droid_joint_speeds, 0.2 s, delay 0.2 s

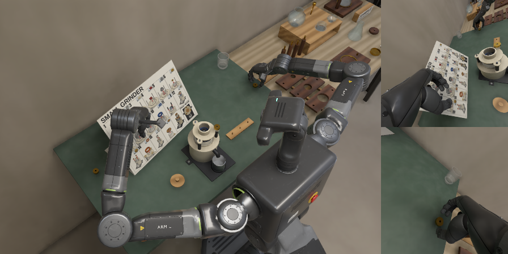R joints 112 79 -123 100 -109 39 -148, 501 -452 834, 0 0 -100, 100 -2 0, 38, tips 15 21 124, 24 73 126, 6 73 125, -10 41 66, -22 39 60. L joints 109 60 -73 104 103 -79 3, 469 221 1093, 0 0 -100, -70 71 0, 26, tips 16 -27 124, 24 -67 126, 6 -68 125, -10 -40 66, -22 -39 60. Torso joints 230. Base. Camera -160 529 2078, 44 -37 -82, -65 -76 -1

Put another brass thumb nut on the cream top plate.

[-0.02, -0.01, 0.00, -0.01, -0.02, -0.02, 0.02, 0.61, 0.000, 0.000, 0.000, 0.000, 0.000, 0.000, 0.000, 0.000, 0.000, 0.000, 0.000, 0.000, 0.000, 0.000, 0.000, 0.00, 0.00, 0.00, 0.00, 0.00, 0.00, 0.00, 0.73, 0.000, 0.000, 0.000, 0.000, 0.000, 0.000, 0.000, 0.000, 0.000, 0.000, 0.000, 0.000, 0.000, 0.000, 0.000, 0.000, 0.000, 0.000, 0.00]
